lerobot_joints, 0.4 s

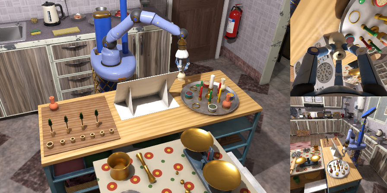R joints -43 39 14 75 -18 63 40, 440 426 187, 15 -1 -99, 92 36 14, 18, tips 0 -18 146, 15 8 147, -14 8 146. Torso joints 590. Base. Camera 1942 -368 1176, -76 26 -59, 33 95 0
{"j1.pos": -42.7, "j2.pos": 38.9, "j3.pos": 14.1, "j4.pos": 75.5, "j5.pos": -18.3, "j6.pos": 62.6, "j7.pos": 40.4, "grip.pos": 13, "thumb_x.pos": 0.0, "thumb_y.pos": -17.8, "thumb_z.pos": 146.3, "index_x.pos": 15.2, "index_y.pos": 8.5, "index_z.pos": 147.0, "middle_x.pos": -13.7, "middle_y.pos": 8.3, "middle_z.pos": 146.3, "t1.pos": 590.1, "forward.pos": 0.0, "left.pos": 0.0, "turn_left.pos": 0.0}

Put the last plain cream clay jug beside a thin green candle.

{"j1.pos": -49.1, "j2.pos": 56.3, "j3.pos": 13.9, "j4.pos": 50.6, "j5.pos": -20.2, "j6.pos": 69.1, "j7.pos": 38.2, "grip.pos": 3, "thumb_x.pos": 0.0, "thumb_y.pos": -5.7, "thumb_z.pos": 140.8, "index_x.pos": -3.1, "index_y.pos": -1.6, "index_z.pos": 136.9, "middle_x.pos": 4.0, "middle_y.pos": 1.9, "middle_z.pos": 137.3, "t1.pos": 590.2, "forward.pos": 0.0, "left.pos": -0.1, "turn_left.pos": 0.0}
